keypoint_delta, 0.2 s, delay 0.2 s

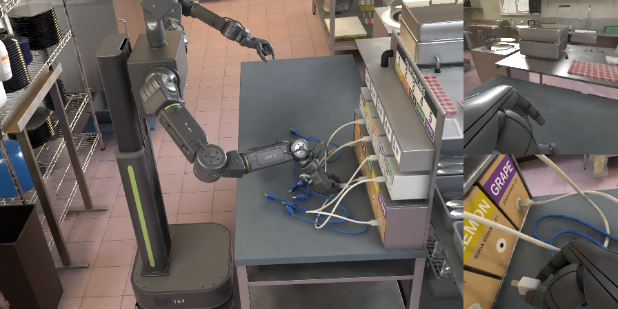R 263 1113 1438, 76 56 33, 0 51 -86, 4, tips 15 27 104, 13 50 106, 6 37 53, -9 37 47, -18 36 43. L 76 950 2144, 41 76 -50, -78 0 -63, 17, tips 13 -19 104, 13 -60 105, 5 -37 62, -8 -34 56, -18 -33 50. Base. Camera 1178, -5 55 83, 100 9 0

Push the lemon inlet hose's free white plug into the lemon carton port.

R530503488502524454501510458t502529487i506471485r500499500l500500500 L500500500500500500500500500t500500500i500501500m500500500r500500500l500500501 B500500500
